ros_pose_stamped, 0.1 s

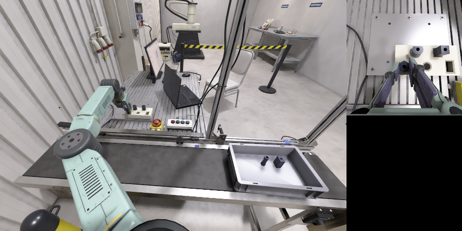R 995 100 69, 42 -14 -90, -31 -95 0, 21. Base. Camera 239 -21 581, 75 -19 -63, -25 -97 0
pose: {position: {x: 0.9954, y: 0.1003, z: 0.0685}, orientation: {x: 0.962, y: -0.154, z: 0.222, w: 0.036}}
gripper: {position: 0.0214}
base: {forward: 0.0000, left: 0.0000, turn_left: 0.000}

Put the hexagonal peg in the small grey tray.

pose: {position: {x: 0.9955, y: 0.1003, z: 0.0889}, orientation: {x: 0.962, y: -0.154, z: 0.222, w: 0.036}}
gripper: {position: 0.0115}
base: {forward: 0.0001, left: 0.0001, turn_left: 0.000}
